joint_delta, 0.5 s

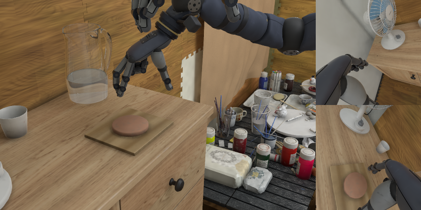R joints 40 54 -19 88 54 -76 9, 605 -443 113, 0 0 -100, 100 0 0, 96, tips 15 -12 123, 24 105 124, 6 106 125, -10 40 66, -22 40 59. L joints 114 -4 -84 60 -105 89 -116, 602 -103 361, 0 0 -100, -100 0 0, 96, tips 15 12 123, 21 -106 124, 4 -106 125, -13 -107 122, -28 -104 102. Torso joints 555. Camera 732 335 468, -18 -87 -45, -98 21 -1

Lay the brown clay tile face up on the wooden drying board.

R458567551611551450553499t500500500i500500500m500500500r500501499l500500500
